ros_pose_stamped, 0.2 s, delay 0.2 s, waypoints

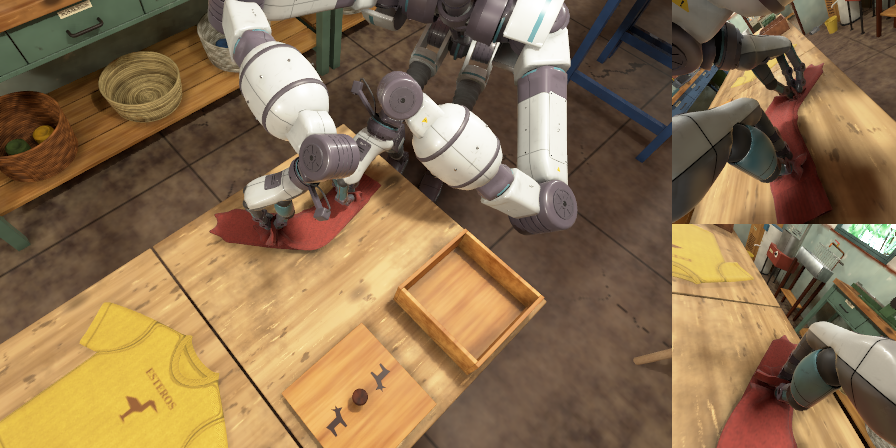R 885 -146 24, 1 -3 -100, 37 -93 3, 0, tips 20 43 153, 26 63 155, 6 62 154. L 737 -34 27, 2 -1 -100, -98 21 -2, 0, tips 20 -45 154, 28 -62 155, 7 -61 154. Camera 1263 168 855, -46 -19 -87, -45 89 4
right_pose: {position: {x: 0.8845, y: -0.1460, z: 0.0243}, orientation: {x: 0.982, y: 0.186, z: 0.002, w: 0.014}}
right_gripper: {position: 0.0000}
right_thumb: {thumb_x: 0.0202, thumb_y: 0.0429, thumb_z: 0.1532}
right_index: {index_x: 0.0262, index_y: 0.0629, index_z: 0.1546}
right_middle: {middle_x: 0.0062, middle_y: 0.0622, middle_z: 0.1537}
left_pose: {position: {x: 0.7371, y: -0.0339, z: 0.0269}, orientation: {x: -0.630, y: 0.777, z: -0.010, w: 0.008}}
left_gripper: {position: 0.0000}
left_thumb: {thumb_x: 0.0198, thumb_y: -0.0453, thumb_z: 0.1540}
left_index: {index_x: 0.0281, index_y: -0.0619, index_z: 0.1545}
left_middle: {middle_x: 0.0066, middle_y: -0.0611, middle_z: 0.1542}

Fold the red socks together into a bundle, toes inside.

right_pose: {position: {x: 0.8857, y: -0.1484, z: 0.0233}, orientation: {x: 0.983, y: 0.183, z: 0.001, w: 0.011}}
right_gripper: {position: 0.0005}
right_thumb: {thumb_x: 0.0222, thumb_y: 0.0474, thumb_z: 0.1502}
right_index: {index_x: 0.0287, index_y: 0.0659, index_z: 0.1536}
right_middle: {middle_x: 0.0057, middle_y: 0.0742, middle_z: 0.1547}
left_pose: {position: {x: 0.7343, y: -0.0331, z: 0.0256}, orientation: {x: -0.630, y: 0.776, z: -0.010, w: 0.008}}
left_thumb: {thumb_x: 0.0228, thumb_y: -0.0563, thumb_z: 0.1485}
left_index: {index_x: 0.0296, index_y: -0.0624, index_z: 0.1530}
left_middle: {middle_x: 0.0061, middle_y: -0.0681, middle_z: 0.1532}
